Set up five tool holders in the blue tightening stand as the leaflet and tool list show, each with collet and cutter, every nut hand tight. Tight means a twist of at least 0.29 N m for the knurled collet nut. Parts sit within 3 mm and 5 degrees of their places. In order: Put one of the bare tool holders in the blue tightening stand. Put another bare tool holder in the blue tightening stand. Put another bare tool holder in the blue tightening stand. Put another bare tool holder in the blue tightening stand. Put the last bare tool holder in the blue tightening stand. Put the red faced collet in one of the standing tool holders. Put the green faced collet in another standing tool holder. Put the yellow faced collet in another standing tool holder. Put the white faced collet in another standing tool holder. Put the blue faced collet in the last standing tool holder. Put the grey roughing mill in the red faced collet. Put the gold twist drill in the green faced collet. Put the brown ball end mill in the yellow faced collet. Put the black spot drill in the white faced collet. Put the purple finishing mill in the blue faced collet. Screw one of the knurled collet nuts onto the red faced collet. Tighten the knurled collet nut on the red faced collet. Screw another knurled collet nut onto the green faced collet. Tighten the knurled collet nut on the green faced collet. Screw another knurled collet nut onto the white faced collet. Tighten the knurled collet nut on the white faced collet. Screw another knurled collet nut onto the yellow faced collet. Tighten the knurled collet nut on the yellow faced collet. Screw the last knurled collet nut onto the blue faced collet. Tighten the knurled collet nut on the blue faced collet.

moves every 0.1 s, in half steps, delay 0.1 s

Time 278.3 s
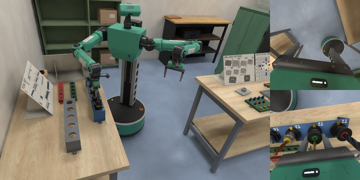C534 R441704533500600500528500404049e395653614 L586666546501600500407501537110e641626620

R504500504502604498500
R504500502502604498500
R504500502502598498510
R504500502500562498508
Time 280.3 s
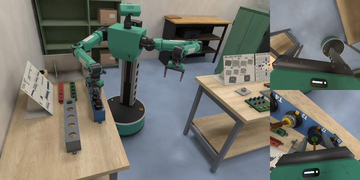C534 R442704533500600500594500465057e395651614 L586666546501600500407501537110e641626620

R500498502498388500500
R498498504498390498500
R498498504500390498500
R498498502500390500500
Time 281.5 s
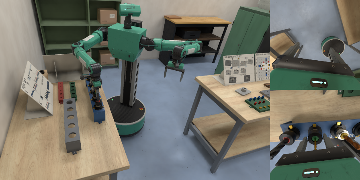C534 R442704533500600500449500586057e395649614 L586666546501600500407501537110e641626620

R498498502500390500500
R500498504500390498500
R500498504500390498500
R498498504498398500500
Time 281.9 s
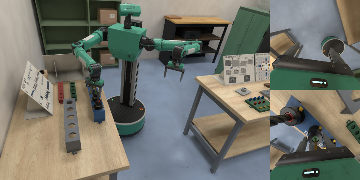C534 R442704533500600500402500521057e395648614 L586666546501600500407501537110e641626620

R500498504498434500500
R500498502500476500500
hold
hold
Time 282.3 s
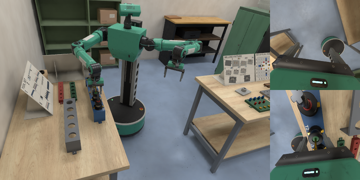C534 R442704533500600500404500472057e395648614 L586666546501600500407501537110e641626620

R498498504
hold
R498498504500500500460
R500498504500500500460
R502498504500500500460
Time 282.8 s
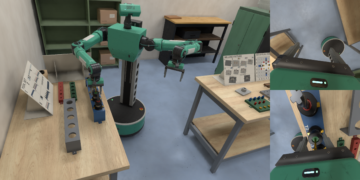C534 R442704533500600500404500473049e395648614 L586666546501600500407501537110e641626620

R502498504500500500490
R502498504500524500490
R502498504500568500490
R502498504500600500500
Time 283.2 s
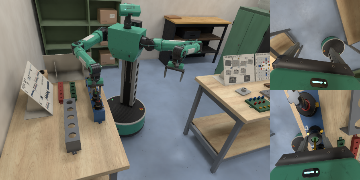C534 R442704533500600500402500479049e395648614 L586666546501600500407501537110e641626620

R502498504500610500500
R502498504500610500500
R502498504502612500500
R502498504502612500500
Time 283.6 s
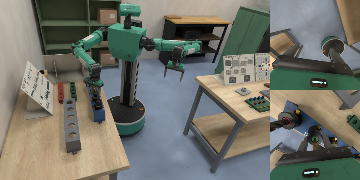C534 R442704533500600500415500553049e395648614 L586666546501600500407501537110e641626620

R502498504502612500500
R502498504502610500500
R502498504502612500500e508512498
R502498504502612500500
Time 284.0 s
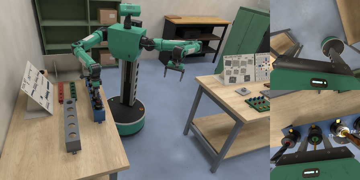C534 R442704533500600500481500598049e395649614 L586666546501600500407501537110e641626620

R502498504502612500500
R502498504502612500500
R502498504502610500500
R502498502502612500500
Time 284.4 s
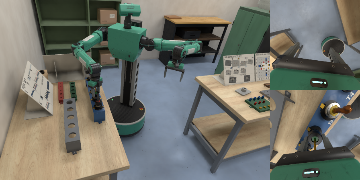C534 R442704533500600500559500581049e395650614 L586666546501600500407501537110e641626620

R502498502502612498500
R502498502500612498500
R502498504500612500500
R502498504500612500500
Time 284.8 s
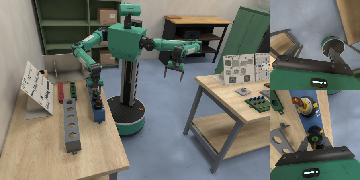C534 R442704533500600500599500512049e395651614 L586666546501600500407501537110e641626620

R502498504500612500500
R502498502500612500500
R502498502500612500500
R502498502502612500500
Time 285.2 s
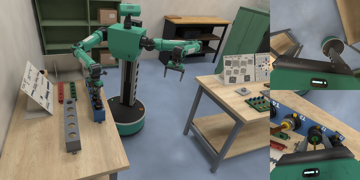C534 R442704533500600500576500435049e395652614 L586666546501600500407501537110e641626620

R502498502502612500500
R502498502500610500500
R502498504500612500500e508518498
R502498502502612500500
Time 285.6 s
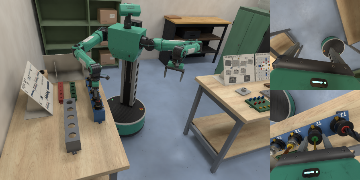C534 R442704533500600500505500400049e395653614 L586666546501600500407501537110e641626620

R502498502502610498500
R502498502500588498510
R502498502500544498508
hold
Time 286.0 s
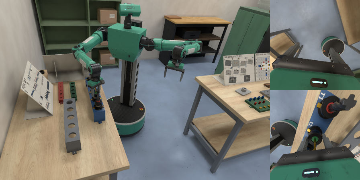C534 R442704533500600500435500424059e396656614 L586666546501600500407501537110e641626620

hold
R498498504500500500500
hold
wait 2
R500498504500454500500
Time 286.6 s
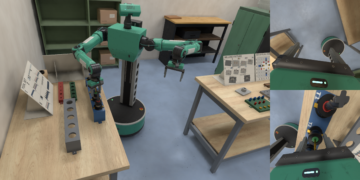C534 R442704533500600500431500428057e396656614 L586666546501600500407501537110e641626620

R500498504500408500500
R498496502500392500500
R498498502498390500500
R500498504498390498500
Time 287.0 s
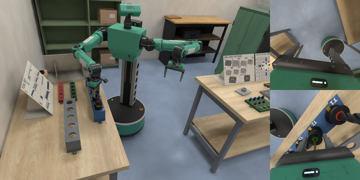C534 R442704533500600501477501403057e396655614 L586666546501600500407501537110e641626620

R500498504498390498500
R498498502498390500500
R498498504500390500500
R500498504500390500500
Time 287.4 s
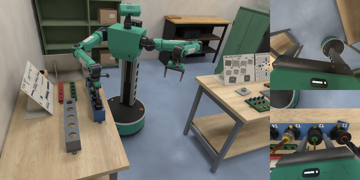C534 R442704533500600500556500417057e395653614 L586666546501600500407501537110e641626620

R500498502498390500500
R500498502498390500500
R498496504498390498500
R500496504498390498500
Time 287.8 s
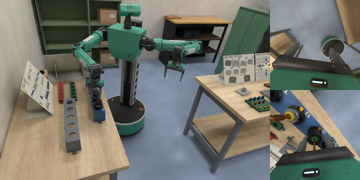C534 R442705533500600500599500484057e396652614 L586666546501600500407501537110e641626620

R498498502500392500500
R498500502500390500500
R500498504498390500500
R500498504498390498500
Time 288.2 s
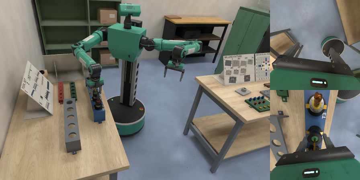C534 R442704533500600501579500561057e396650614 L586666546501600500407501537110e641626620

R498498502500390498500
R498498502500390500500
R500496502498390500500
R500498504498390498500
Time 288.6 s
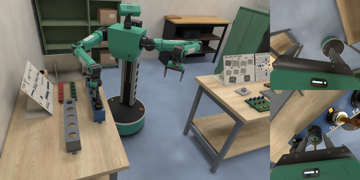C534 R442704533500600501509499600057e395649614 L586666546501600500407501537110e641626620

R498498504500390498500
R498498504500390500500
R500498502498390500500
R500498504498390500500
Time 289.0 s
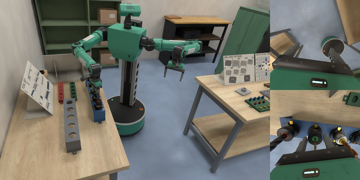C534 R442704533500600501433500575057e395649614 L586666546501600500407501537110e641626620

R500498504500390500500
R500498504500390500500
R498498502500396498500
R498498502500436498500
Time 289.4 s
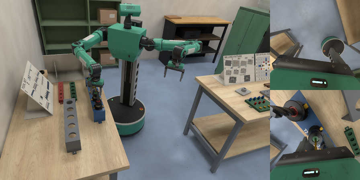C534 R442704533500600500400500502057e395648614 L586666546501600500407501537110e641626620

R498498502498476500500
R500498504
hold
R498498502500502500460
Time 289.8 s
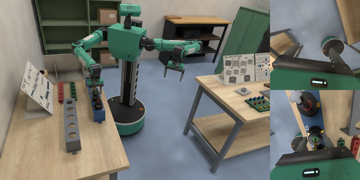C534 R442704533500600500404500473057e395648614 L586666546501600500407501537110e641626620

R498498502500500500460
R502498504500500500460
R502498504500500500490
R502498504500508500490
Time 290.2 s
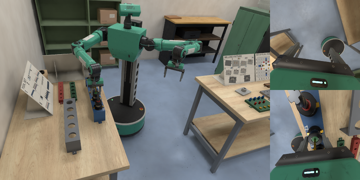C534 R442704533500600500404500473049e395648614 L586666546501600500407501537110e641626620

R502498504500546500490
R502498504500586500500
R502498504502606500500
R502498504502610500500
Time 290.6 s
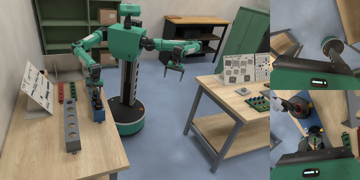C534 R442704533500600500400500505049e395648614 L586666546501600500407501537110e641626620

R502498504500612500500e508510494
R502498504500612500500
R502498504502612500500
R502498504502612500500
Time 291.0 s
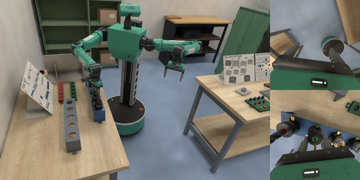C534 R442704533500600500436500577049e395649614 L586666546501600500407501537110e641626620

R502498504502612500500
R502498504502610500500
R502498504502612500500
R502498504502612500500
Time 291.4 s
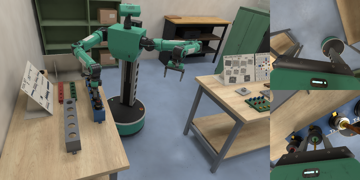C534 R442705533500600499511501599049e395650614 L586666546501600500407501537110e641626620

R502498504502612498500
R502498504502612498500
R502498504502612498500
R502498504502612498500e510514497
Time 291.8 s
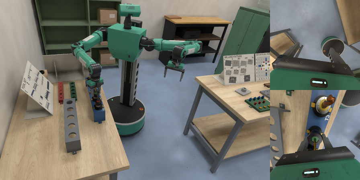C534 R442705533500600500581501559049e395650614 L586666546501600500407501537110e641626620

R502498504502612498500
R502498502500612498500
R502498502500612498500
R502498502500610500500
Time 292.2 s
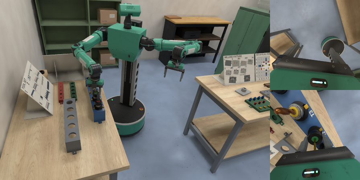C534 R442705533500600500598500481049e395652614 L586666546501600500407501537110e641626620

R502498502500610500500
R502498502500612500500
R502498504500612500500
R502498504500610500500
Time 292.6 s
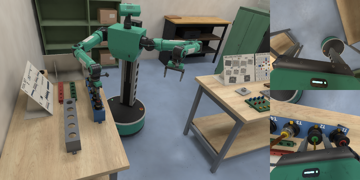C534 R442705533500600500553500415049e395653614 L586666546501600500407501537110e641626620

R502498504502610500500
R502498502502612500500
R502498502502612500500
R502498504502604498510
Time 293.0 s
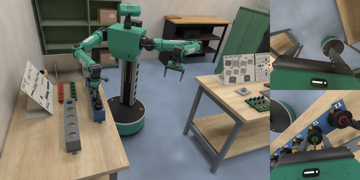C534 R442705533500600500474500403049e396654614 L586666546501600500407501537110e641626620

R502498502500566498507
hold
hold
hold
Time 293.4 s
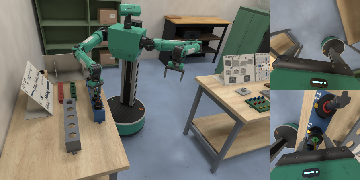C534 R442705533500600500431500428056e396655614 L586666546501600500407501537110e641626620

R498498504500500500500
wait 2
R500496504500454500500
R500496504500408500500
R500498502498390500500
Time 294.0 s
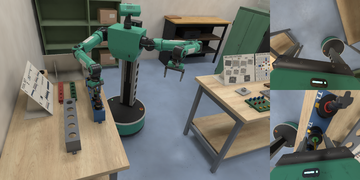C534 R442705533500600500441500420056e396655614 L586666546501600500407501537110e641626620

R498500502498390498500
R498498504500390500500
R498498504500390500500
R500498504498390500500
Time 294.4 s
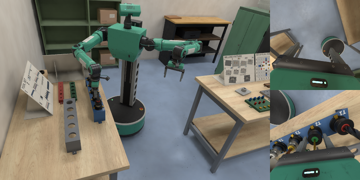C534 R442705533500600500518500402056e396653614 L586666546501600500407501537110e641626620

R500498502498390498500
R500496502498390500500
R498496502498390500500
R498498504500390500500
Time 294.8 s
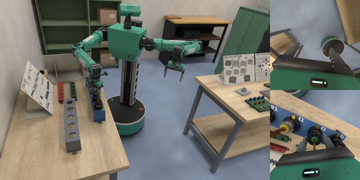C534 R442705533500600500584500446056e395652614 L586666546501600500407501537110e641626620

R498500504500390500500
R500498504498390498500
R500498504498390498500
R500498502500390500500
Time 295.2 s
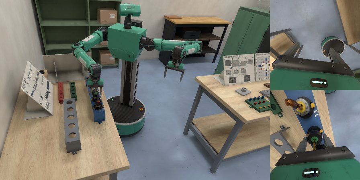C534 R442705533500600500597500525056e395651614 L586666546501600500407501537110e641626620

R500498502500390500500
R500496502498390498500
R498498504498390498500
R498498504498390500500
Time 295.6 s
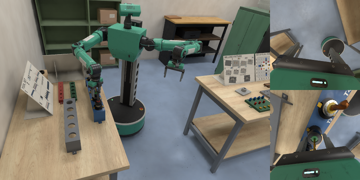C534 R442705533500600500548500588056e395650614 L586666546501600500407501537110e641626620

R498498504498390500500
R498498502500390500500
R498498502500390500500
R500498504500390500500
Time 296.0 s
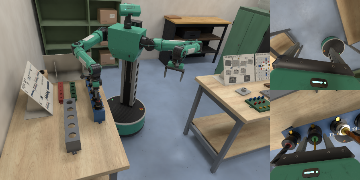C534 R442705533500600500468500595056e395649614 L586666546501600500407501537110e641626620

R500498504498390498500
R500498504498390498500
R498498502500390500500
R498498502500390500500
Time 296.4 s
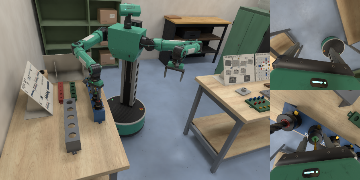C534 R442705533501600500409501542056e395648614 L586666546501600500407501537110e641626620

R500498502498398500500
R500498504498434500500
hold
hold
